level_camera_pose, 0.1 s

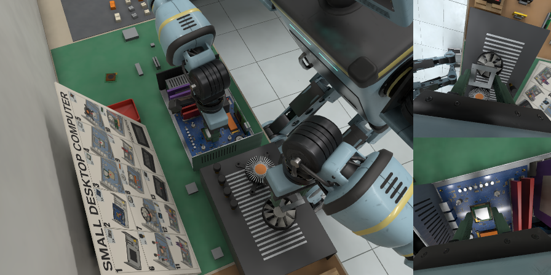R -6 812 509, 0 100 0, -38 0 93, 43. L 153 696 276, 0 100 0, -93 0 -37, 50. Base. Camera 1641, -2 86 51, 100 2 0
R498703377500600500462500593043 L538674319500600500407500463050 B500500500

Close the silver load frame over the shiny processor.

R498702377500600500462500593043 L538674319500600500407500463044
